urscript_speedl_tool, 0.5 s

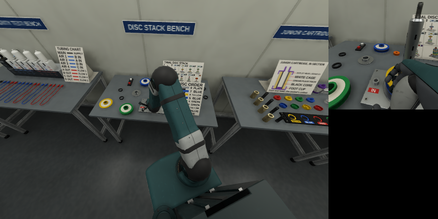R -177 731 608, -61 78 12, 24 4 97, 35, tips 15 12 111, 15 82 112, 6 44 74. Base. Camera 850, 0 79 62, 100 0 0

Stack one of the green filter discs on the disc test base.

speedl(in_tool([0.143, 0.020, 0.189, 0.13, -0.04, -0.27]), a=5)
rq_move(161)
set_thumb([0.000, 0.000, 0.000])
set_index([0.000, 0.000, 0.000])
set_middle([0.000, 0.000, 0.000])
set_base([0.000, 0.000, 0.000])
